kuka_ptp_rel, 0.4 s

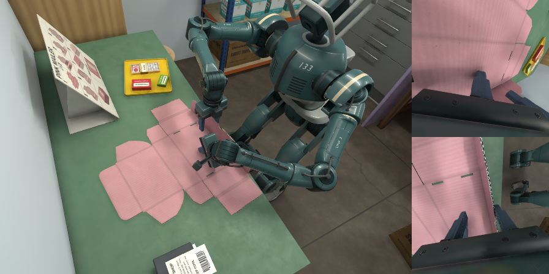R joints 100 17 -94 90 -80 90 -20, 457 -21 74, 0 0 -100, -100 -4 0, 60. L joints 66 30 -63 83 97 -72 42, 521 34 18, -2 -65 -76, -4 -76 65, 0. Torso joints 254. Base. Camera 864 487 823, -38 -49 -79, -84 54 7

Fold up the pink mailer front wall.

R: PTP_REL {A1 -0.06, A2 1.02, A3 0.04, A4 3.57, A5 -0.14, A6 -0.41, A7 2.53}
R: GRIP(60.0)
L: GRIP(0.5)
